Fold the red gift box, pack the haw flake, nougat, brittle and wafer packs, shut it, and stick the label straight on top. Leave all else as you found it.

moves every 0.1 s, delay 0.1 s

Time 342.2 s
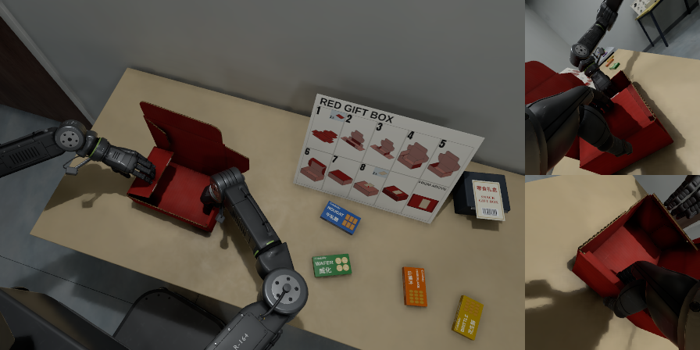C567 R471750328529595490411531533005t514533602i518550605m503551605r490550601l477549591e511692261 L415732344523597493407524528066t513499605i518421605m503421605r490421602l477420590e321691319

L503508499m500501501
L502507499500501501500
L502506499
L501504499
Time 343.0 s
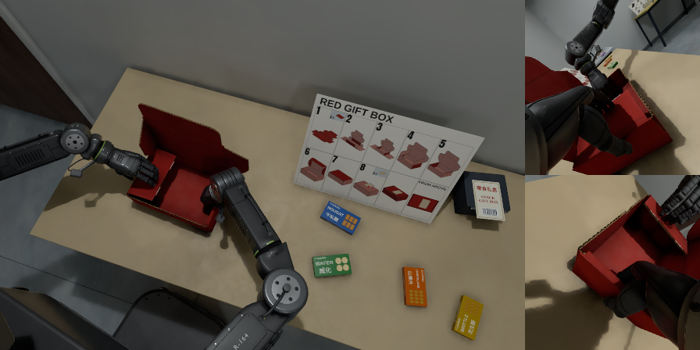C567 R471750328529595490411531533005t514533602i518550605m503551605r490550601l477549591e511691261 L416735344523597493407524529065t513499605i518421605m503423605r490421602l477420590e322692319

Lm500499500
hold
hold
hold
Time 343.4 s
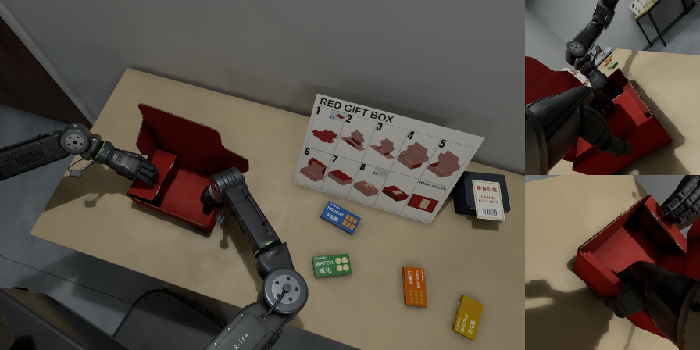C567 R471750328529595490411531533005t514533602i518550605m503551605r490550601l477549591e511692261 L416735344523597493407524529065t513499605i518421605m503422605r490421602l477420590e322692319

L501501501t500496500i500506500m500505500r500505500l500504502
L502501502500501502500
L503503503501501503500i500506500r500505500l500504501
L503504503502502505500t500496500i500505500m500505500r500505500l500505501
L503505503502502505500m500505500r500505500l500504500
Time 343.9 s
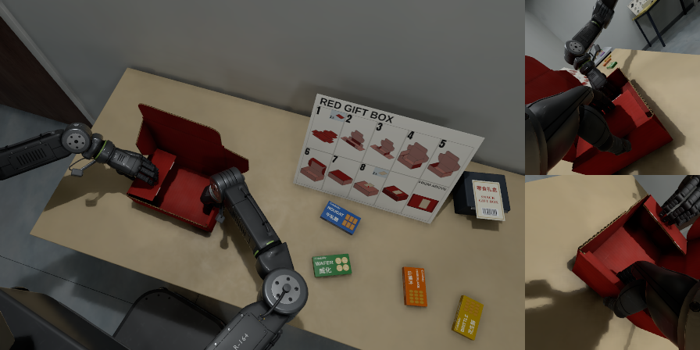C567 R471750328529595490411531533005t514533602i518550605m503551605r490550601l477549591e511692262 L416736344521598493407522530057t513496605i518428605m503425605r490426602l477425592e323693320

L503506502502502506500t500496500m500505500
L502508501502502506500t500501500m500501500r500503500l500502500e508498506
R500506499 L502508500502501506500t500496500i500503500r500504500l500503500
L501508499502501506500t500491500i500505500m500501500
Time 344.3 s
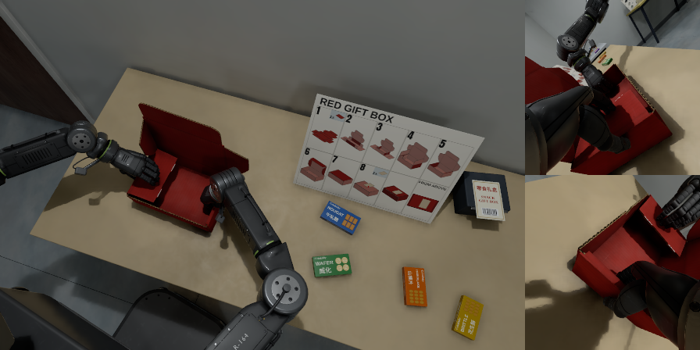C567 R471750328529595490411531533005t514533602i518550605m503551605r490550601l477549591e511691262 L417738345514599495407515533052t513494605i518431605m503428605r490431602l477429592e326692322

Rt503529483m500490496r500498499 L501508499502501506500t500487499i500507500m500503500l500501500
L501508499502501505500r500502500l500502500
L502508499502501505500t500488499i500507500m500504500r500503500l500503500
L502509499502501505500t500492500i500505500m500502500l500504500
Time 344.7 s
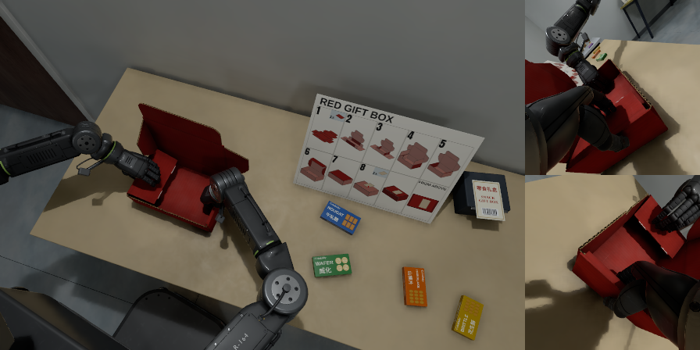C567 R471750328529595490411531533005t513533602i518550605m503551605r489550601l477549591e511691261 L417740345508600497406508534046t513491605i518433605m503431605r490434602l477432592e327692323

L503509498501501505500t500495500i500503500
L503509498501502505500t500497500i500501500m500499500
L502508498501501504500t500498500i500499500
L501507499501501503500t501498500i500498500m500498500
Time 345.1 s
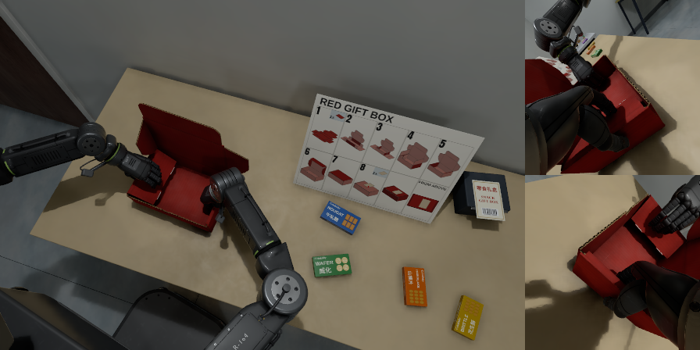C567 R471750328529595490411531533005t513533602i518550605m502551605r489550601l477549591e511692261 L417742345502600499406502535046t512492605i517436605m503432605r490436602l477435592e330693324

L501505499
Lt501498500i500499500
hold
Lt500497500
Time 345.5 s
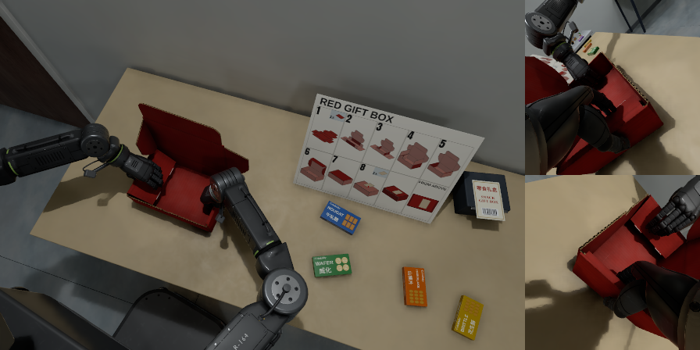C567 R471750328529595490411531533005t513533602i518550605m502551605r489550601l477549591e511692261 L417744345500600500407500536049t513493605i517434605m503430605r490436602l477435592e330693324

Lt500495500i500501500
Lt500494500m500501500
L500502499t501487499i500505500m500502500
L498504500t502475496i500511498m500506499r500502500
L496507501t503464491i500517497m500508499r500504499
L495508501t503463490i500517496m500507498r500504499
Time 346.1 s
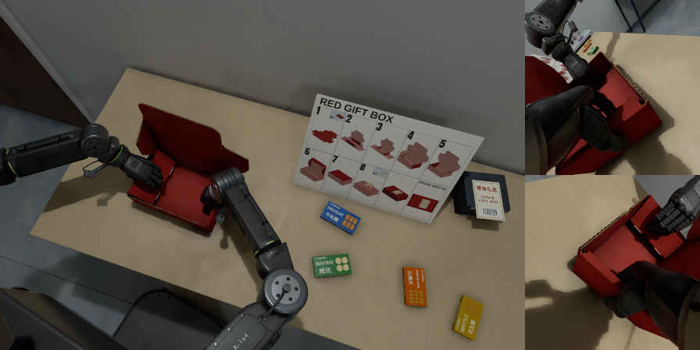C567 R471750328529595490411531533005t513533602i518550605m502551605r489550601l477549591e511691261 L416744345500600500407500536038t513487604i518439605m503435604r490438602l477435592e330693324

L495510501t504463488i499517496m500509498r500504499l500502500
L496510500500501500500t504466488i499515496m500508499r500503500l500507500
Rt504527486i499483493 L497510500
L497510500t504473490r500502500
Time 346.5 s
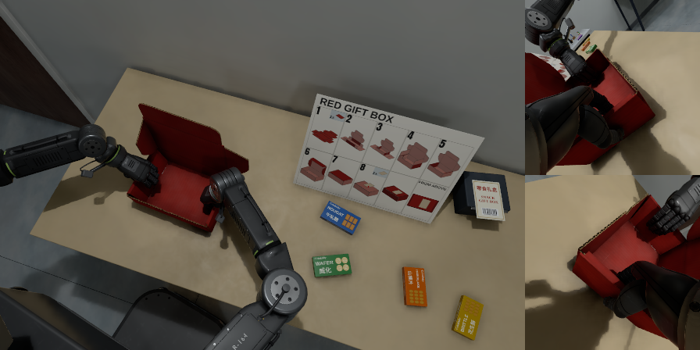C567 R471750328529595490411531533005t513533602i519550605m502551605r489550601l477549591e511692261 L413746346500600500407500536018t512476603i517447604m503445603r490442601l477441592e328693323

L497511500i500512496r500502500
L497511500t503475490r500502500
R501507499 Lr500502500
Lr500503500
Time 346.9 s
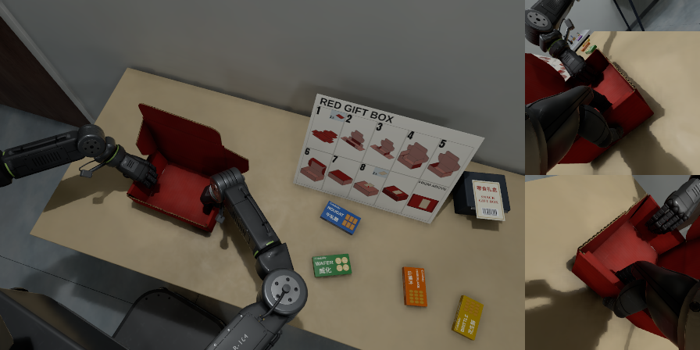C567 R471750328529595490411530533005t514532603i521550605m502550605r489550601l477549591e511692262 L413747346500600500407500536018t513474602i517445604m503443603r490444601l477442592e328693323

hold
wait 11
Rt503528485i496483492r501498500 L499508500499500499500
L499506500498500497500
L499505500497500495500
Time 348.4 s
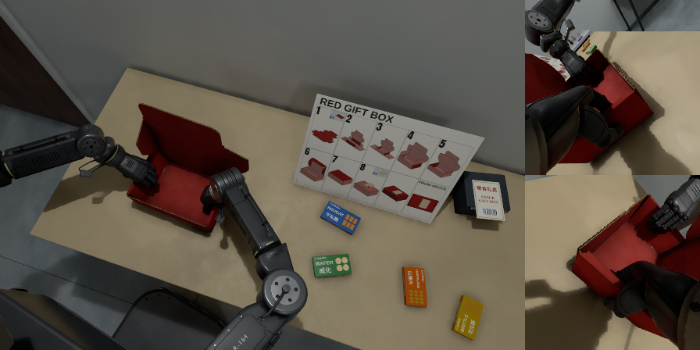C567 R471751328529595490411530533005t514532603i523549605m502550605r490550601l477549591e511692262 L413747346502600500407502536018t513474602i517445604m503443603r490444602l477442592e327694322

Ri493482491 L499503500497500494500
L499501500498500494500
L500500500498499494500m500503499r500504499
Ri497484493m502491496r500497499 L500500500t504473488i500520494m500509498l500504500
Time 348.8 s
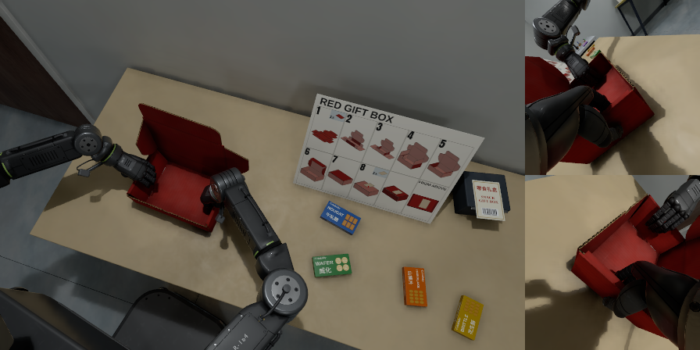C567 R471751328529595490411530533005t514532603i519550604m502550605r490549601l477549591e511692261 L413746346508600497407509536017t513473602i517444604m503443604r490444602l477442592e326694321

Ll500505500
R501506499 Lr500504499
hold
Lt503472488
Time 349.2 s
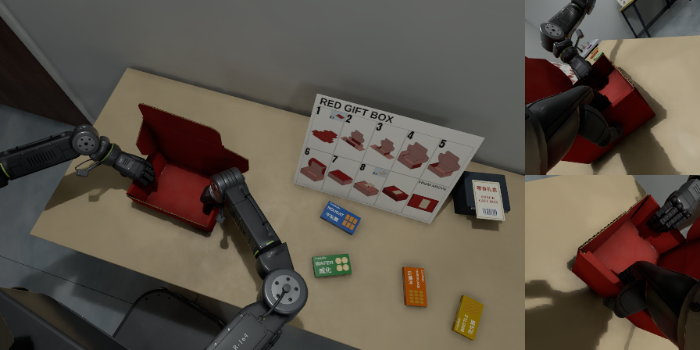C567 R471751328529595490411531533005t514532602i516550604m504550605r490549601l477549591e511692261 L413746347511599496407512535016t513474603i519446605m503445604r489445602l476447592e325694321

Ll501502500
hold
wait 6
L502502499500500501500t501485495i498510497m500503499r500502500l500501500
L502502498500500502500t500501500i500501500m500501500r500501500l500500501
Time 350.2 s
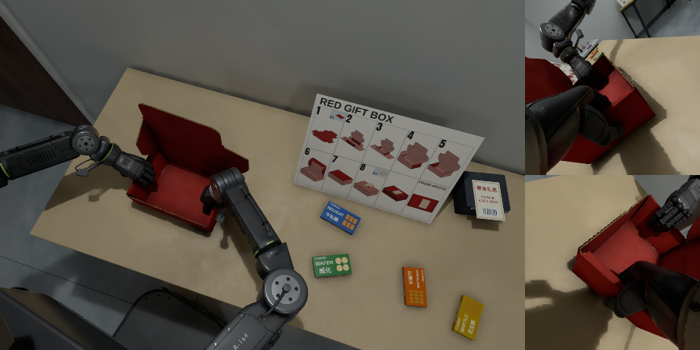C567 R471751328529595490411531533005t514532602i516550604m504550605r490549601l477549591e511692261 L413746347511599496407511535016t513474603i519446605m503445604r489445602l477447592e325694321

L503503498i500499500m500499500r500499500l500499500
L503503499501500502500t500501500i501498500m500498500r500498500l500498500
L503503499501500503500t501500500i501497500m500497500r500497500l500497499
L504503499502500504500t500500499i500497500m500497500r500496500l500496500
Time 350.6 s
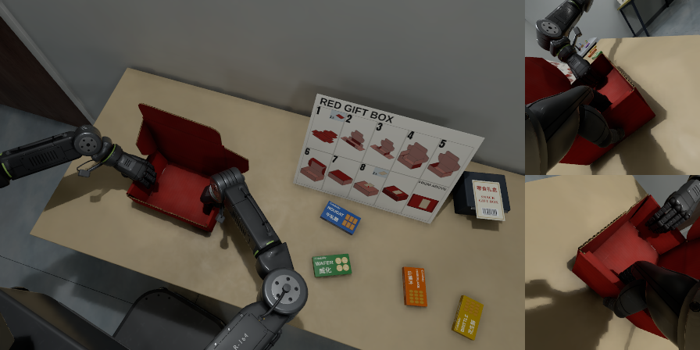C567 R471751328529595490411531533005t514532602i516550604m504550605r490549601l477549591e511692261 L413747346508600497407509536023t513478604i519443605m503443604r489443602l477445592e326694321

L504506499502500505500t500505500i500494500m500493500r500494500l500490500
L503508499502500505500t500505500i499494499m500493500l500491500
L502511500502500505500t500505501i498495500m500493501
L501512501502500504500i498498500m500497501
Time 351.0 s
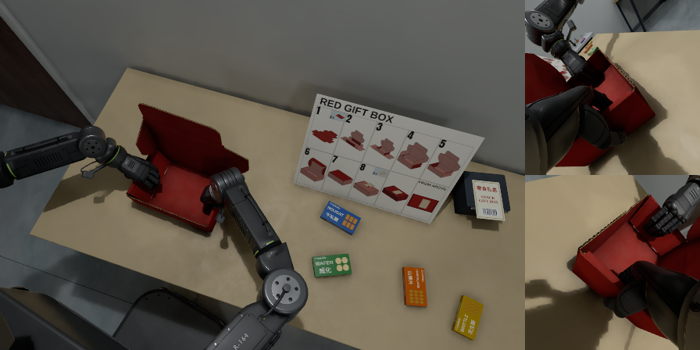C567 R471751328529595490411531533005t514532602i516550604m504551605r490549601l477549591e511692261 L414749346502600499407502536036t513484604i518436605m503435605r489437602l477436592e328695322

L500510501501500503500t500500501m500500501
Li499501500m500503500
Li500502500m500504500
Lr501501500
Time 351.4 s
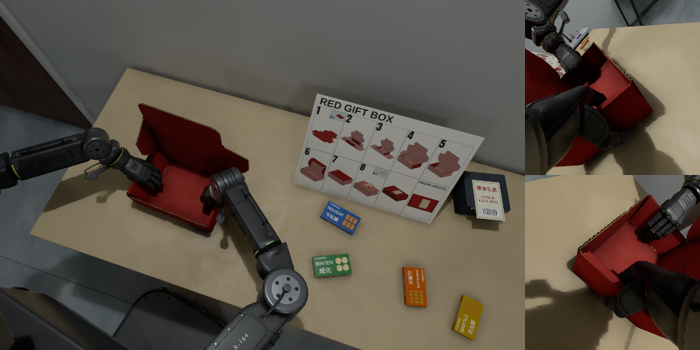C567 R471751328529595490411531533005t514532602i516550604m504551605r490549601l477549591e511692261 L414751346500600500407500536036t513484605i517435605m503436606r489437602l477435592e329696323

Lt500496499m500501499l500503500
Lt500491498i500504499m500502499r500501500l500504500
hold
Ll500503500
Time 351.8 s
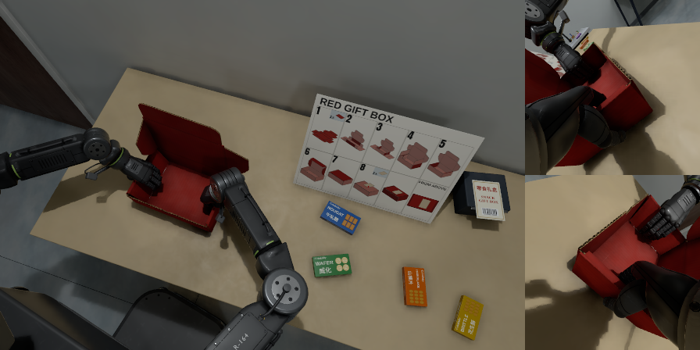C567 R471751328529595490411531533005t514532602i516550604m504550605r490549601l477549591e511692261 L414751346500600500407500536030t513480604i517438605m503437605r490437602l477439592e329696323

Lt501496500m500502500
Lt501492499i500504500m500503500r500501500
L500499500t502480494i500510498m500506498r500503500
Lt503469487i500516496m501509497r500504499
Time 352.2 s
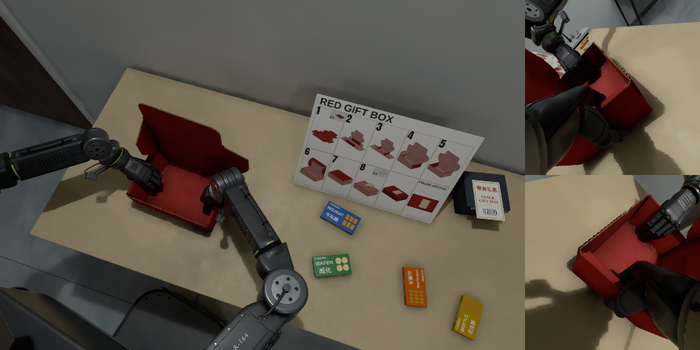C567 R471751328529595490411531533005t514532602i516550604m504550605r490549601l477549591e511692261 L414751347500600500407500536026t513478604i517440605m503439605r489439602l477440592e329696323

L499499500t503469487i500515496r500505499
L499499500t504469487i500516496m500509498l500502500
L499499500i500517496m500509498l500503500
Lt504470486i500517495m500509498r501504499l500503500
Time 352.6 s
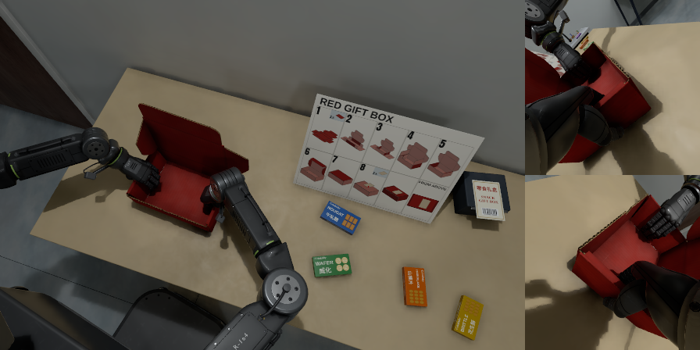C567 R471751328529595490411531533005t514532602i516550604m504550605r490549601l477549591e511692261 L413751347500600500407500536018t513474603i518443605m503443604r489442601l477442592e329696322

L500498499t503471486i499515495
L501498499
Lr500502500
Lt504471486i500515495m500508498l500504500
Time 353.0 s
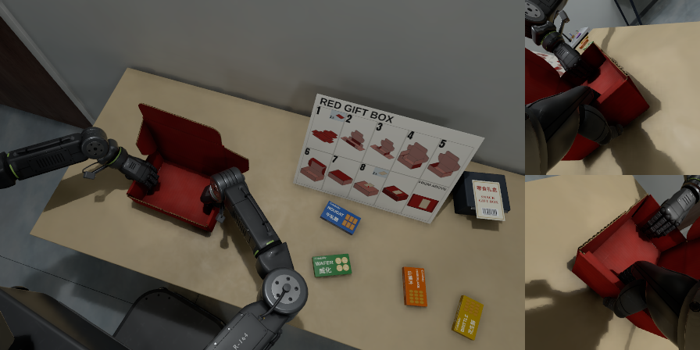C567 R471751328529595490411531533005t514532603i516550604m504550605r490549601l477549591e512692261 L412752347499600500407500536013t513471603i517447604m503446604r490445601l477443592e329695322

hold
Lr500502500
Lt504470485i500512496m500506498
Lr500502500l500503500
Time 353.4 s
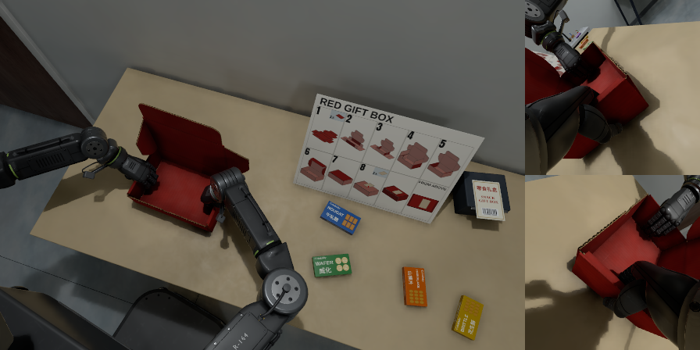C567 R471751328529595490411531533005t514532603i516550604m504550605r490549601l477549591e512692261 L412752347499600500407499536005t513469603i518452603m503451603r490447601l477447592e329695322

hold
Lt504471484r500502500
hold
hold
Lm501504498r500502500
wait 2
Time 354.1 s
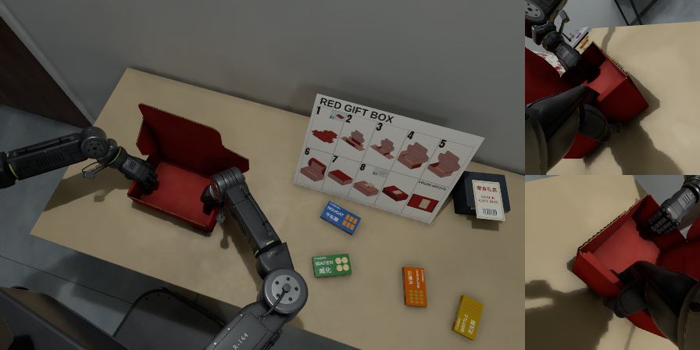C567 R471751328529595490411531533005t514532603i516550604m504550605r490549601l477549591e512692261 L412751347499600500407499536004t513469603i518453603m504452603r490450601l477450592e329695322

L503499498i498509496r500502500
L501502499
L500505499
L500507499r500502499
L501509499m500505498r500503499
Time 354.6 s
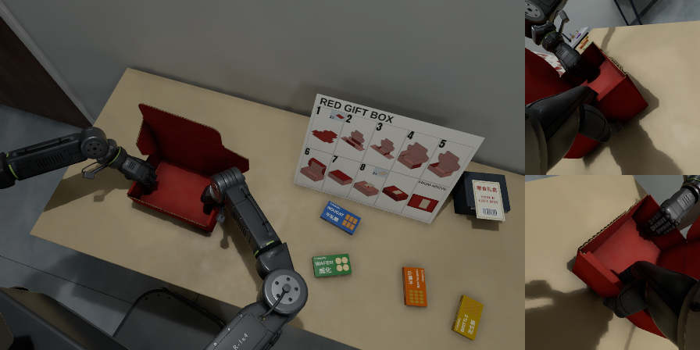C567 R471751328529595490411531533005t513532602i516550604m504550605r490549601l477549591e511692261 L412752347500600500407500536004t513468603i516452603m504451603r490451601l477450592e328695322

L501509499t504472485
hold
Li501512495m500504499r500502500
R500507499
L501509499
